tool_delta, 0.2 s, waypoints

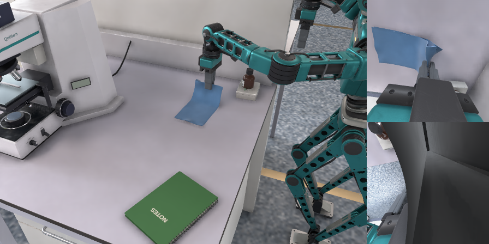R 456 506 1188, 0 100 0, 39 0 92, 94. L 96 651 1093, -3 100 -6, 48 6 87, 8. Camera 716, 0 60 80, 100 1 0

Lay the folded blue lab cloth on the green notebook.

R500500500 L500476452504500500497
